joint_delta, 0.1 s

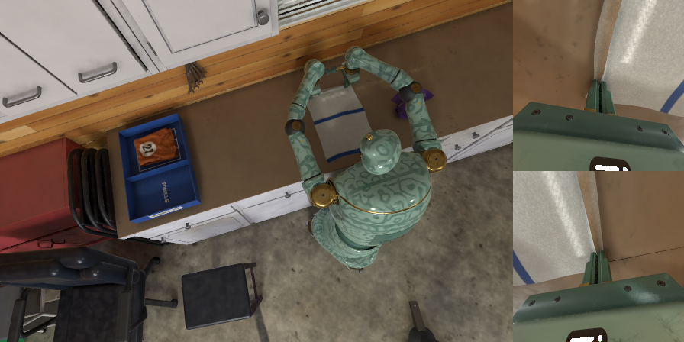R joints 123 13 -91 54 141 -123 -5, 677 -111 14, 0 0 -100, 100 -1 0, 2. L joints 123 7 -92 49 142 -123 -6, 679 84 14, 0 1 -100, -100 1 0, 2. Torso joints 129. Base. Camera -65 461 1246, 33 1 -94, -28 -95 -11

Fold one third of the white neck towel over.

R508499500497512490505498 L507501500502511491508498 B500500500
